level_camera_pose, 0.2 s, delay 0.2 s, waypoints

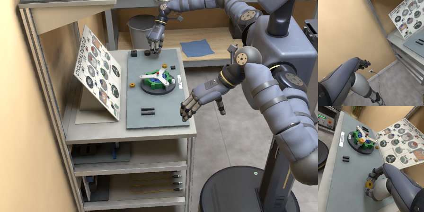R -27 995 1632, 0 100 0, -51 0 -86, 19, tips 15 28 124, 24 61 125, 6 62 125, -9 41 57, -22 41 51. L 120 717 814, 0 100 0, 100 0 3, 96, tips 15 12 123, 21 -106 124, 4 -106 125, -13 -107 122, -28 -104 102. Base. Camera 1053, -1 65 76, 100 2 0
R493749658500600500449500414019t500500500i500500500m500500500r500500500l500500500 L530679453500600500600500503096t500500500i500500500m500500500r500500500l500500500 B500500500

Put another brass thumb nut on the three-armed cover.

R489746645500600500463500407004t501509498i499495498m500496499r499500500 B500500499
